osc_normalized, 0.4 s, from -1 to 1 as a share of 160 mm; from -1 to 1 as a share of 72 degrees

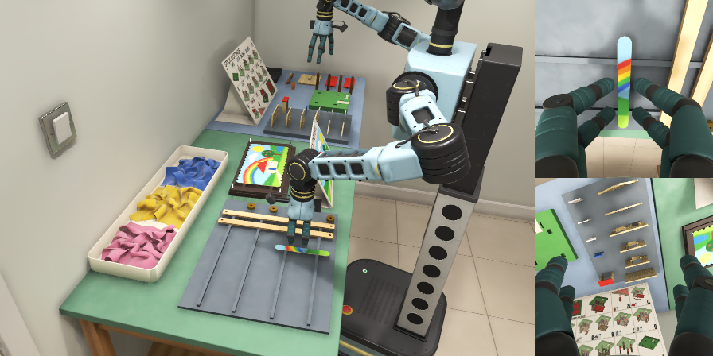R 495 -252 321, 0 0 -100, 0 100 0, 112, tips 19 -66 131, 19 66 131, -19 66 131, -19 -66 131. L 234 467 69, 0 0 -100, 33 -94 0, 18, tips 19 17 131, 19 -17 131, -19 -17 131, -19 17 131. Base. Camera -69 1231 798, 39 -74 -56, -88 -48 2

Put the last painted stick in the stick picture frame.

[0.000, 0.000, 0.000, 0.000, 0.000, 0.000, -1.00, 0.000, 0.000, 0.000, 0.000, 0.000, 0.000, 0.000, 0.000, 0.000, 0.000, 0.000, 0.000, -0.011, -0.005, -0.195, 0.000, 0.000, -0.002, 0.67, 0.000, 0.000, 0.000, 0.000, 0.000, 0.000, 0.000, 0.000, 0.000, 0.000, 0.000, 0.000, 0.000, 0.000, 0.000]
